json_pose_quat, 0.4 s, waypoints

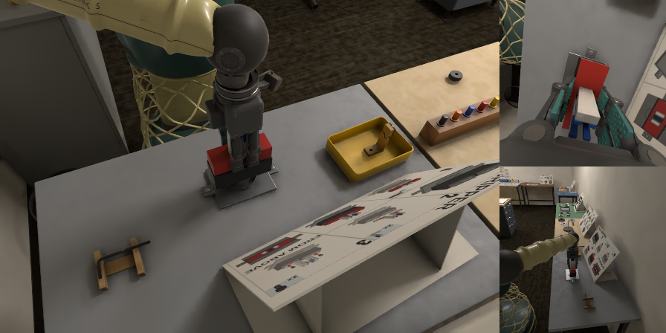R 688 11 99, 0 0 -100, 100 10 0, 37. Camera 1069 -88 601, -55 17 -81, 30 96 0
{"arm": {"position": [0.688, 0.011, 0.099], "rotation": [0.001, 0.672, 0.740, 0.002], "gripper": 0.037}}

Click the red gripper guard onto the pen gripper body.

{"arm": {"position": [0.688, 0.012, 0.093], "rotation": [0.000, 0.674, 0.738, -0.002], "gripper": 0.000}}
